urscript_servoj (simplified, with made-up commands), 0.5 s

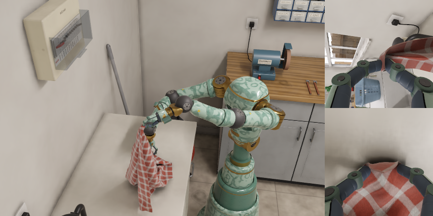R joints 71 42 -78 74 -105 82 61, 468 -223 911, 0 0 -100, -87 49 0, 25, tips 0 -13 96, 0 22 96. L joints 113 4 -67 29 60 -48 28, 660 52 1370, 93 -20 -29, -32 -13 -94, 0, tips 0 8 95, 0 0 92. Torso joints 438. Camera 1179 923 2169, -46 -67 -58, -82 57 -1
right: servoj([1.2361, 0.7254, -1.3676, 1.2830, -1.8366, 1.4312, 1.0593])
right: rq_move(179)
right: set_thumb([0.000, -0.013, 0.096])
right: set_index([0.000, 0.022, 0.096])
left: servoj([1.9707, 0.0704, -1.1765, 0.5112, 1.0540, -0.8357, 0.4940])
left: rq_move(255)
left: set_thumb([0.000, 0.008, 0.095])
left: set_index([0.000, 0.000, 0.092])
set_torso([0.438])

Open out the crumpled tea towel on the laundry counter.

right: servoj([1.2302, 0.7272, -1.3698, 1.2853, -1.8386, 1.4262, 1.0633])
right: rq_move(201)
right: set_thumb([0.000, -0.005, 0.097])
right: set_index([0.000, 0.023, 0.096])
left: servoj([1.9719, 0.0698, -1.1763, 0.5104, 1.0541, -0.8361, 0.4934])
left: set_thumb([0.000, -0.023, 0.067])
left: set_index([0.000, 0.031, 0.054])
